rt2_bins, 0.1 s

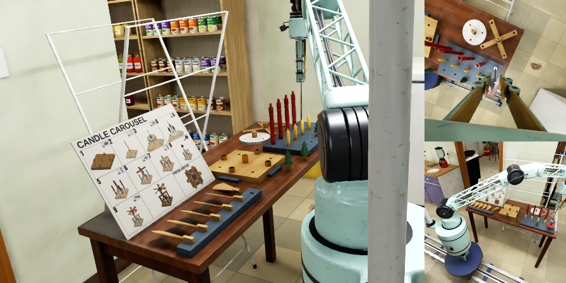R 317 -1012 236, 4 3 -100, 3 -100 -3, 27. Base. Camera -14 801 579, 37 -87 -31, -93 -36 -11

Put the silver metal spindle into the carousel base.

0 128 128 128 128 128 128 217 128 128 128
